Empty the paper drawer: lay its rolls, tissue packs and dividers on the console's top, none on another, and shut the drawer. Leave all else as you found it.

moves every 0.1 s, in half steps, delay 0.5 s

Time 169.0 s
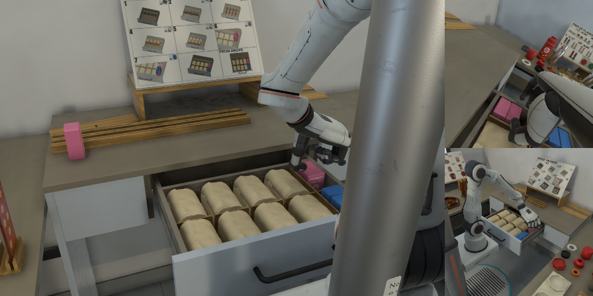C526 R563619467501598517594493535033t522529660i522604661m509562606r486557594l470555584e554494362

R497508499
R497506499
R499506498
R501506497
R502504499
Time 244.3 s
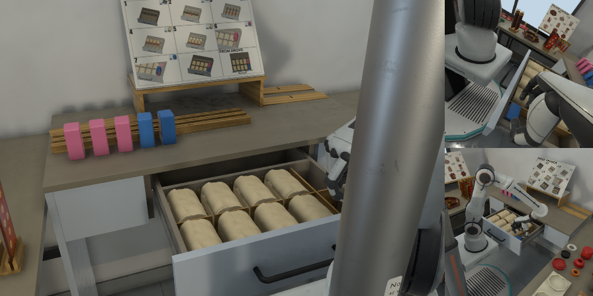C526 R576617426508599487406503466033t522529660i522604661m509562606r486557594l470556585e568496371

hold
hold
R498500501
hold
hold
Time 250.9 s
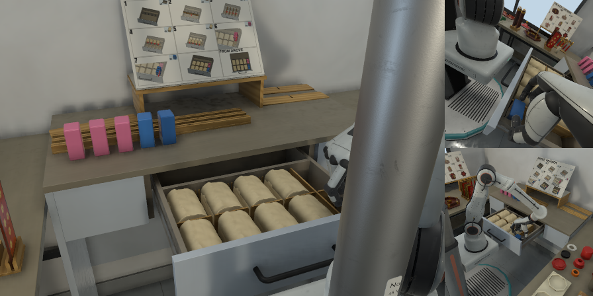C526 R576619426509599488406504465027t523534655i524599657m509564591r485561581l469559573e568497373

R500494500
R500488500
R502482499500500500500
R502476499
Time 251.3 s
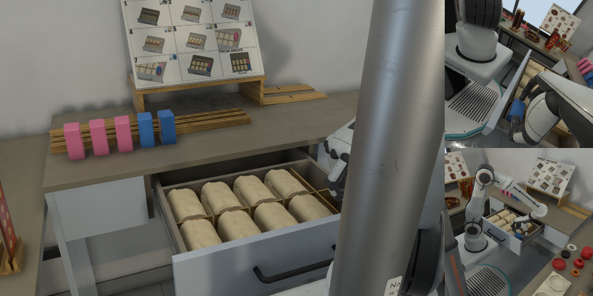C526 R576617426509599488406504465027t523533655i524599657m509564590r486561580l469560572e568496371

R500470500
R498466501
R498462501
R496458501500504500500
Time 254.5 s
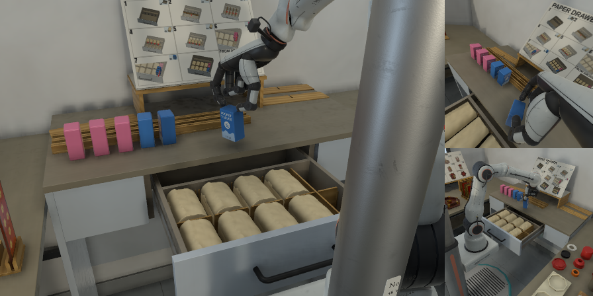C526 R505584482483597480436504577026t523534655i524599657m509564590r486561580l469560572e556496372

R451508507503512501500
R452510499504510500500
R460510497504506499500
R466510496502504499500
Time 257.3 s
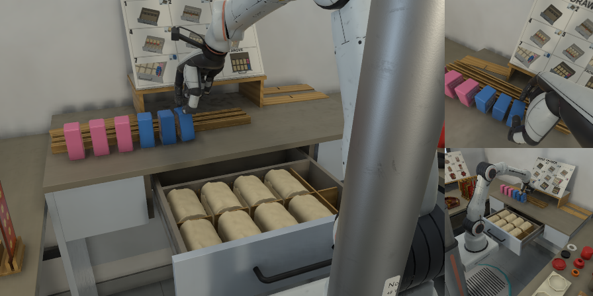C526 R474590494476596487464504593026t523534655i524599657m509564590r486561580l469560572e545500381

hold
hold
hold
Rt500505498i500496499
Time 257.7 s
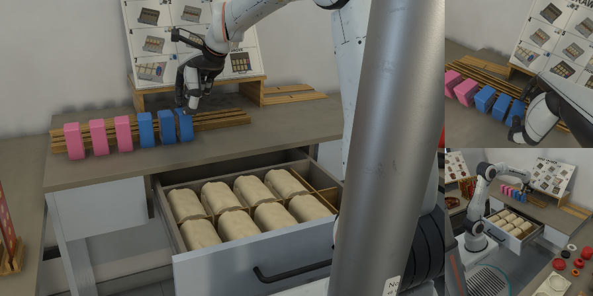C526 R474590494476596487465504594027t523533655i524599656m509564590r486561580l469560572e545500381

R502494499t500502500i500499500
R502490499t500499500i500501500
R502486499t500498500i500501500
R501482497t500497500i500502501
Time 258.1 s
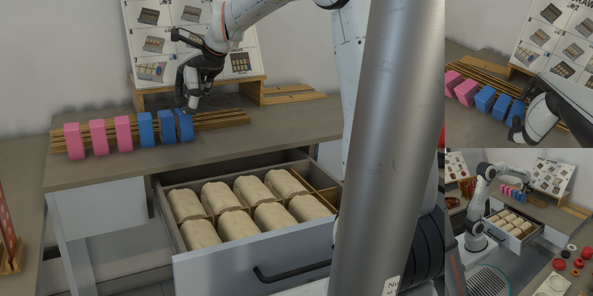C526 R474590494476596487465504594027t523533655i524599656m509564590r486561580l469560572e545500381

R501478497t499495506i499505507m500499505r500499502l501498503
R502464499t497494509i498504508m500498509r500495505l500498504
R502456499i498504507m500498510r500497508l501497508
R502468499t498500502i499502503m500500508l500499505
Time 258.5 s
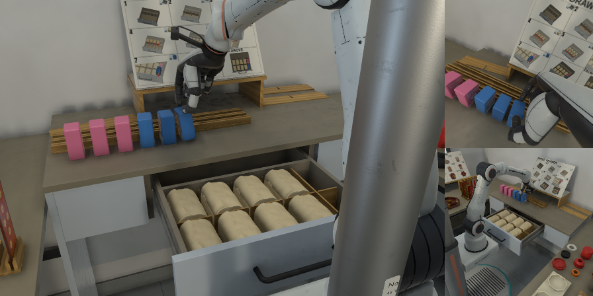C526 R474589494476596487465504594027t523533655i524600657m509564590r486561580l469560572e545500381

Rt499501501m500500506r500500504l500500504
Rr500500503l501500502
Rt502499501m500500502r500500503l501500502
R503496497r500500503l501500502
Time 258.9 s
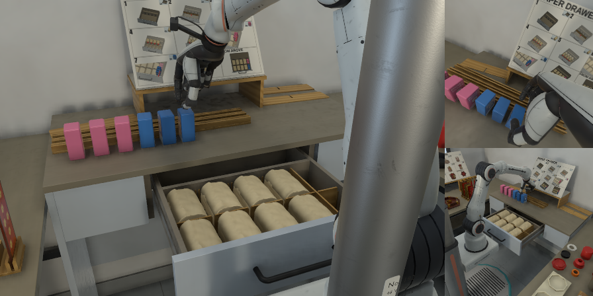C526 R474583494476596487465504594035t521527663i522605664m509562597r486557584l469558576e545499379

R506496493502502499500m500500501r500500503l500500502
R511496489501506497500l500499502
R520498479502514495500
R528500472504522494500
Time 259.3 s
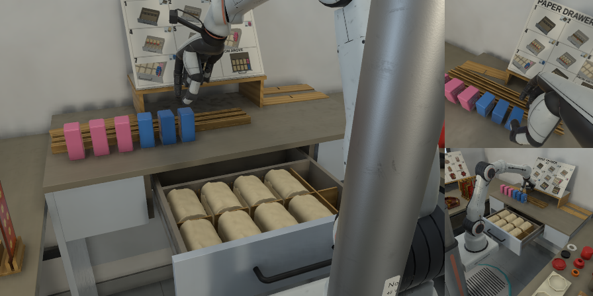C526 R474581494476596487465504594035t520527665i521607666m509561604r486557590l469556582e546499379

R535500464503526492500
R540502460504528490500
R540500460504530488500
R540500460504530488500
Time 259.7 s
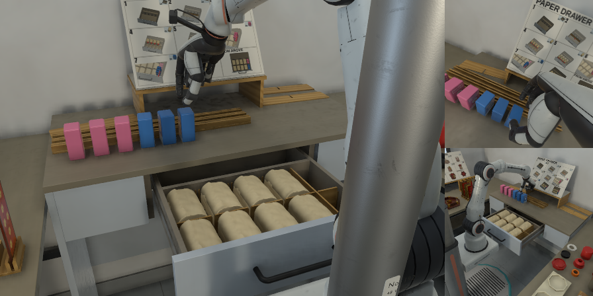C526 R476580493477597489469504595036t522526665i521607666m509561605r486557593l469556584e546498377

R541500462504530488500
R542500460504530488500
R540498460504530488500
R541500462503530486500
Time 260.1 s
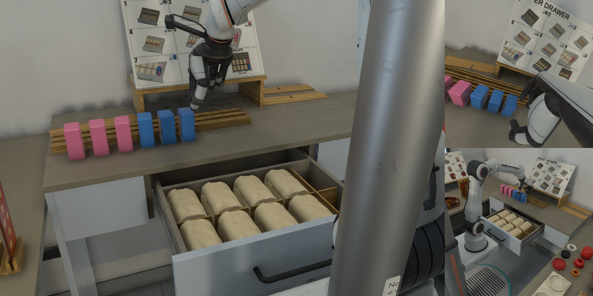C526 R484581485481598496489502599036t522526665i521607666m509561605r486557593l469556584e550495366

R536500466504526488500
R529502471503524490500
R522502479501518491500
R515502488500510494500
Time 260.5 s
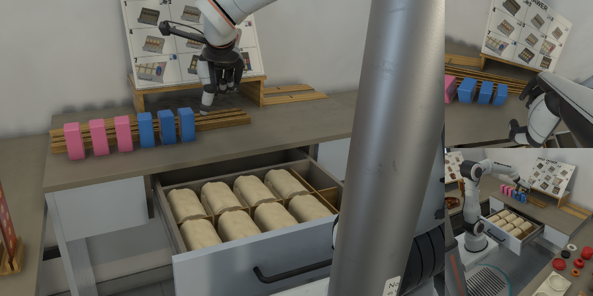C526 R493581477488599503512498599036t522526665i521607666m509561605r486557593l469556584e554493357

R508500493
hold
hold
hold
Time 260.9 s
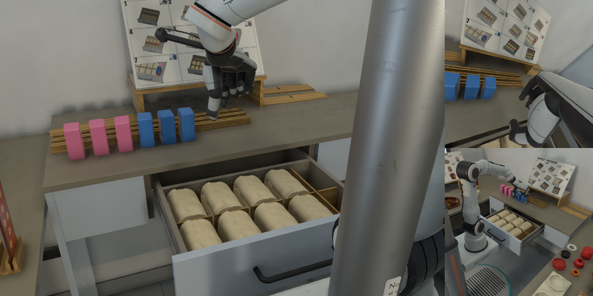C526 R500581471495600508529494595036t522526665i521607666m509561605r486557593l469556584e557493351

hold
hold
R500502500
hold
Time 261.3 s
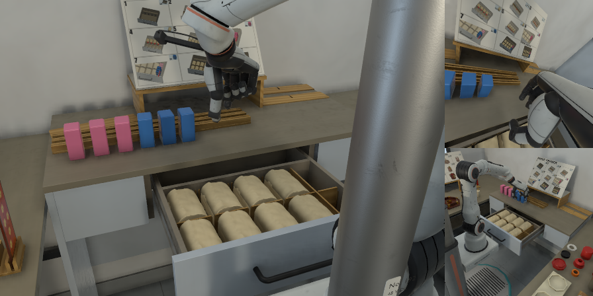C526 R502582470498600509533493594036t522526665i521607666m509561605r486557593l469556584e557493351

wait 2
Rt500499501i500502502m500500501
Rt501491506i501512508m499502516
Rt501477511i504526512m498517546
Rt495468509i509529509m499558565
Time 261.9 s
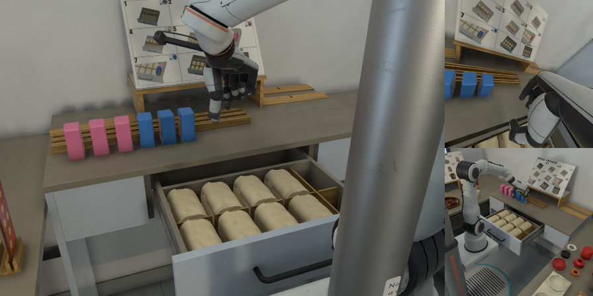C526 R502582470498600508533493594036t522526665i521607666m509561605r486557593l469556584e557493351

R502498499t498472504i508525502m501575552
Rt500483500i507510500m502558521
Rt502492499i504507499m502533502
Rt501497499m501515499
Ri501503499
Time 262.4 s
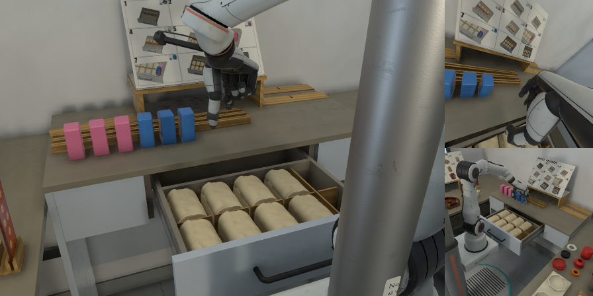C526 R502582470498600508533493594069t523509675i524629678m507570642r486557593l469556584e557493351

Rt500505502i500498501m500499500
R503500497500504500500t500511501i500489501m500492499
R507504495501508502500t500515501i500486501m500489500
R513510490501514502500t500511500i500489499m500488500
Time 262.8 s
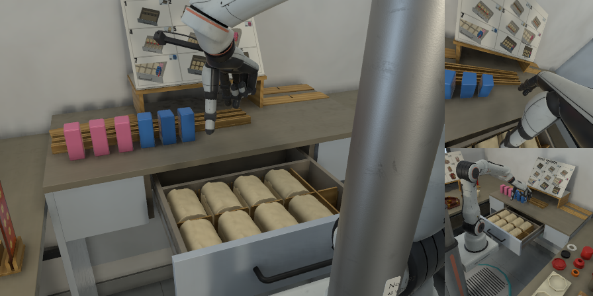C526 R502582470498600508533493594136t521486676i533646678m509645678r486557593l469556584e557493351

R520516486501520504500i500490499m500487500
R525520482501526504500i500488500m500488500
R531526475500532504500t500502498i500486500m500488500
R531528475500534506500t500508500i500488500m500488500
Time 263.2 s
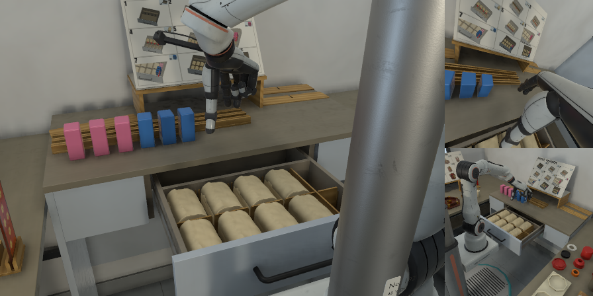C526 R502582470498600508534493594134t521489676i533643678m509645678r486557593l469556584e557493351

R531526475502536506500t500513500i500494500m500489500
R531526475501536504500t500512500i500497500m500495500
R531528475500534504500t500504500i500499500m500499500
R532526477500534504500t500502500i500497500m500497500r500500499l501500499
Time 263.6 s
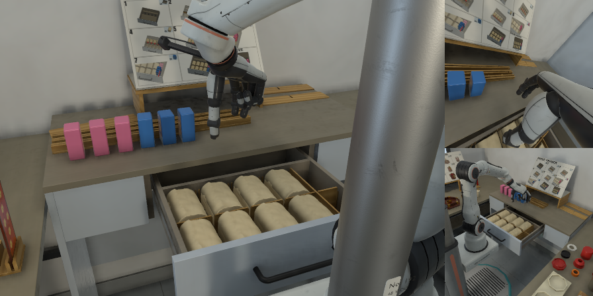C526 R507586466496599510551493586103t521501677i533624678m509627678r486557593l469556584e557493351

R529526476500534504500t500502500i500499500m500499500r500500501l501500500
R527532476500534504500t500502500r500500501
R526540479500532504500t500506500i500498500m500498500r500500499l500500499
R524548484499526503500t500503500i500501500m500501500r499500500l500500501
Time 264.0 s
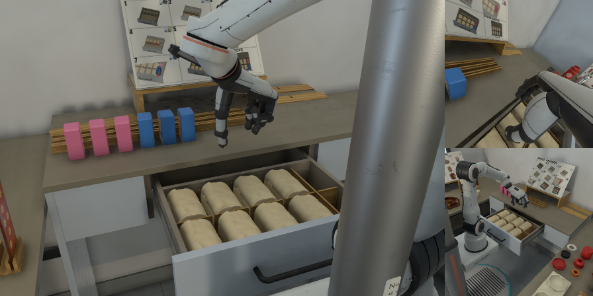C526 R513592461494599513572495569080t521514677i533615678m509615678r486557593l469556584e557493351

R520554486499520503500m500501500l500500501
R513552489499514503500m500501500r500500501l500500501
R508546493500508500500
R505536496
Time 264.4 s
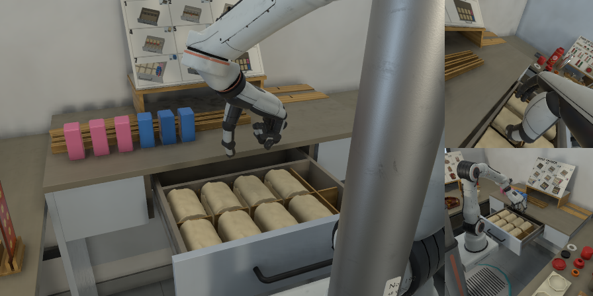C526 R519599456494599515588498548077t521516677i533614678m509614678r486557594l470556584e556493352

R501526497
R499516498498500501500
R501510497
R502504499
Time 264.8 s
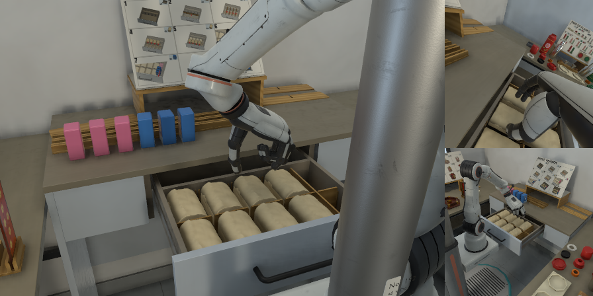C526 R523610453494599516593500535074t521519677i533614678m509614678r486557594l470556585e552493357

hold
hold
R502500499
R502506499
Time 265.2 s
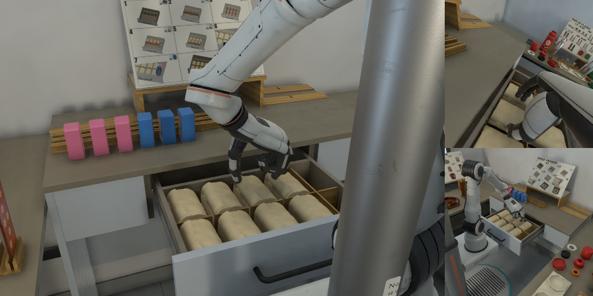C526 R523616453494599515594500535074t521519677i533614678m509614678r486557594l470556585e549494360

R501510497
R501510497
R502510499
R502510499
R501510497
R499510498
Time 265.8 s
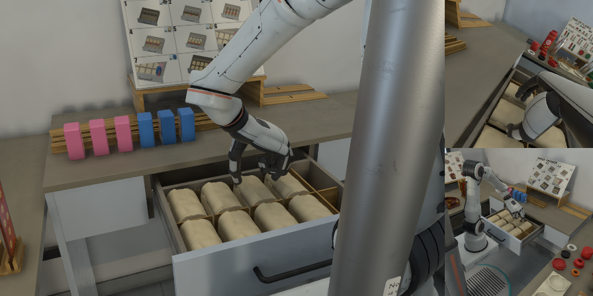C526 R523617452494599515594500535074t521519677i533614678m509614678r486557594l470556585e549494360

R500510500
R502510499
R502510499503502501500
R502510499
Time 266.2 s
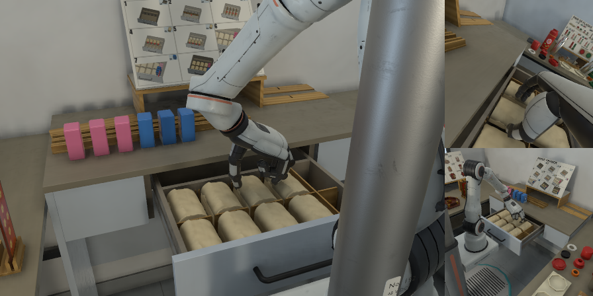C526 R523619452494599515594500535074t521519677i533614678m509614678r486557594l470556585e548494362

R501510497500500500500
R501508497
R502508499
R503508501
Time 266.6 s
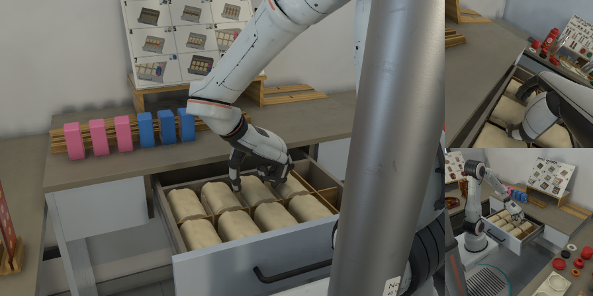C526 R523622452494599515594500535074t521519677i533614678m509614678r486557594l470556585e547495363

R502508499
R500508500
R500508500
R500508500
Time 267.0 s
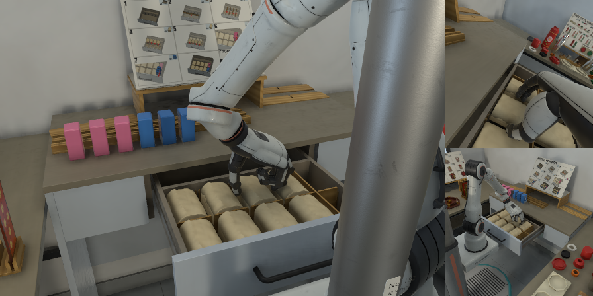C526 R523624452494599516594500534074t521519677i533614678m509614678r486557594l470556585e546495364

R501510497
R501512497
R502512499m500501500
R502512499
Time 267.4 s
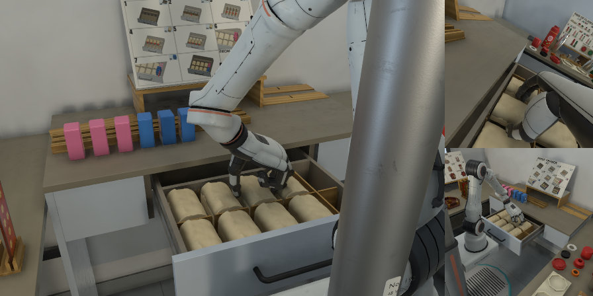C526 R523626452494599516594500534074t521519677i533614678m509614678r486557594l470556585e545495365

R502512499i501500500
hold
R502506499i501500501
R502498499t499498500
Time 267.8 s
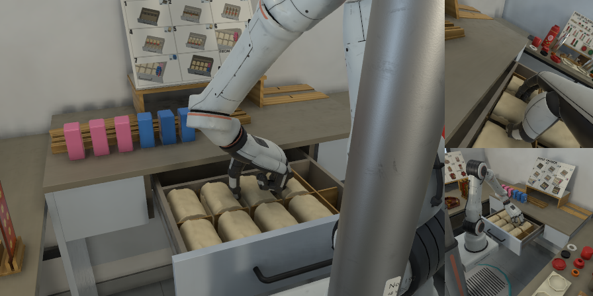C526 R523628452495599516594500534073t522519677i533614678m509614678r486557594l470556585e544496366

R500498500m499501501
Ri499500500
hold
hold
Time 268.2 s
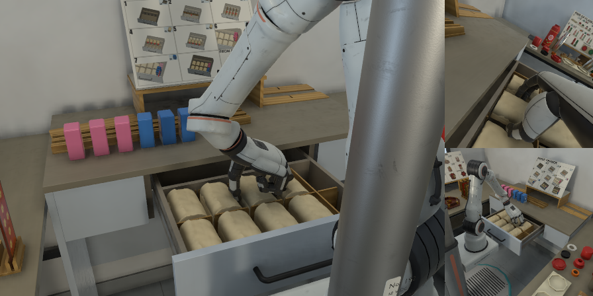C526 R523629452495599516594499534073t522520677i534614678m509614677r486557594l470556585e543496367

hold
Rt500501500i500498499m500498500
Rt500505500i500495499m501495500
Ri500495500m501495500
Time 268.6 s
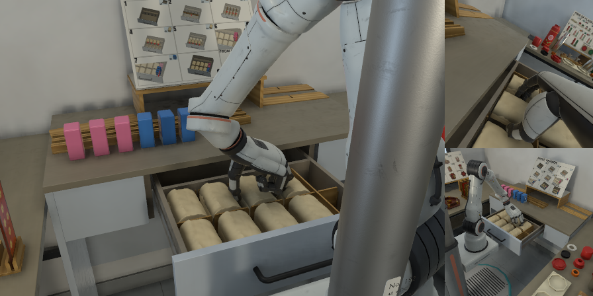C526 R523629452495599516594499534074t521519677i534614679m509614678r486557594l470556585e543496367

Rt500504500i500495500m500495500
Rt500504500i500495500m500495500
Ri500495500m500495500
Rt500505500i500495500m500495500
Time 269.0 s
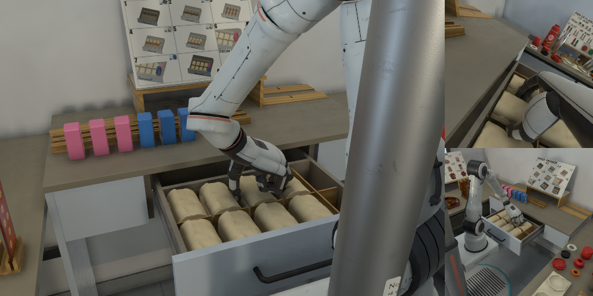C526 R523629452495599516594499534073t521519677i533614678m508613678r486557594l470556585e543496367

Ri500495500m500494500
Rt500505500i500494500m500494500
Rt500506500i500494500m500494500
Rt500501499i500494499m500493499
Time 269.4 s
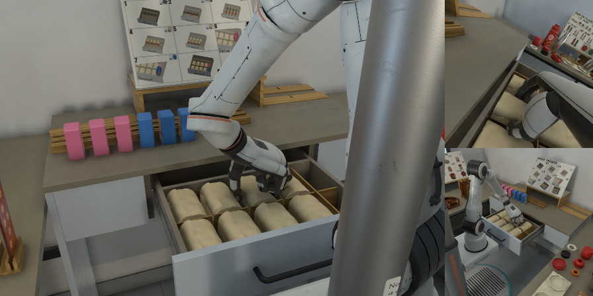C526 R523629452495599516594499534064t521523677i534609678m509608678r486557594l470556585e543496367

Ri500493499m500493499
R502498499m500493499
R502496499t500502500m500494499
R500494500i499495500m500494499
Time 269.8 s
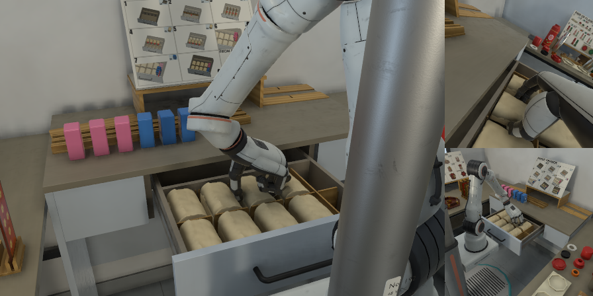C526 R523629452495599516594500534059t521524677i534605678m509603679r486557594l470556585e543496367

R500494500m499494499
R500490500i500495500m499494500
R501484497i500494500m500494500
R501478497i500493500m500493500
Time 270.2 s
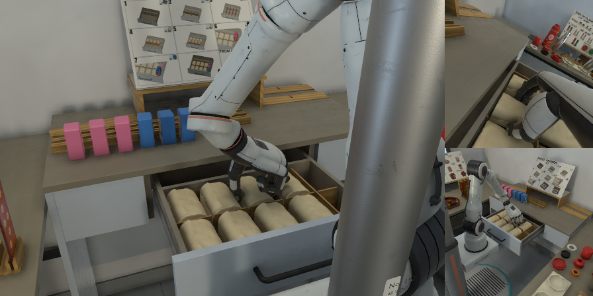C526 R523629452494599516594500534057t521522676i534601678m509599678r486557594l470556585e544496367

R502478499i500492500m500492499
R500476500i500491499m500491498
R502476499i499491499m500497498
R502482499i499491499
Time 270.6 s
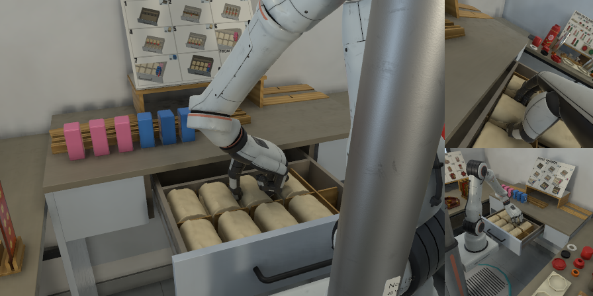C526 R523628452494599516594500534055t521519677i534597678m509594679r486557594l470556585e544496366

Ri499496499m500497499
R500496500t501512499i499495498m500493498r500500498l500500499
R500498500t501518498i499492497m499490497r500500496l501500496
Rt502522497i498490497m499489496r500500496
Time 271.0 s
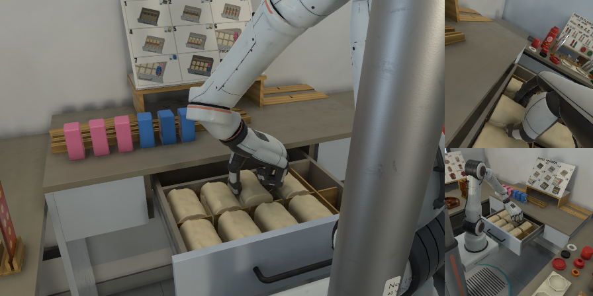C526 R523623452494599516594500534051t521518677i534591679m509589679r486557594l470556585e546495364

Rt501520497i498490497r500500496l501501496
Rt501518498i499491498m500491497r500500496l501501496
Rt501517498i499491498m500491497r500500496
Rt501517498i499491498m499491497r500501496l500501497
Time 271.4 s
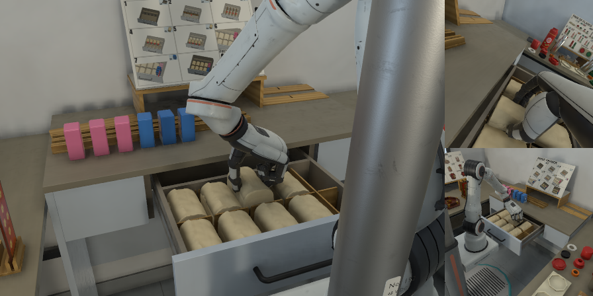C526 R523621452494599516594500534049t521518677i534588679m509589679r486557594l470556585e547495362

Rt501517498i499490498m499490497r500501496l500501497
Rt501518497i499490497r500501496l500501497
Rt501518497i498490497m500489496r500501496l500501497
Rt501519497i498490497
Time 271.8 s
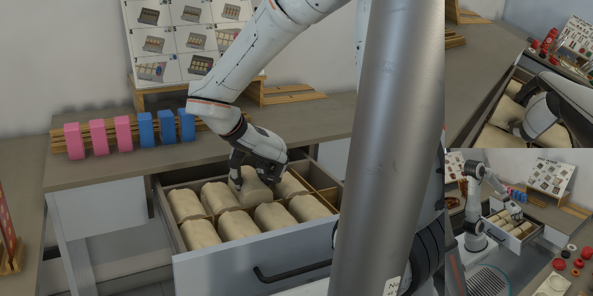C526 R523621452494599516594500534037t521526676i533584678m509585678r486557588l470557579e547495362

Rm499490496r499502498l500501498
R502496499t501517498m499491497
R500492500r499502499
R500484500m499491497r500502499
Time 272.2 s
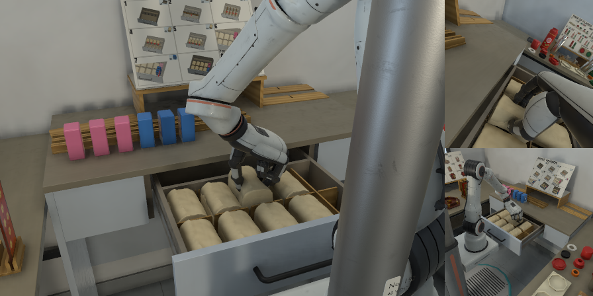C526 R523621452494599516594500534033t522528677i534582679m509583678r486558583l470558575e547495362

R502474499i499491498m499490497
R502466499
R503460501
R503456501t500517497i498490497m500490496
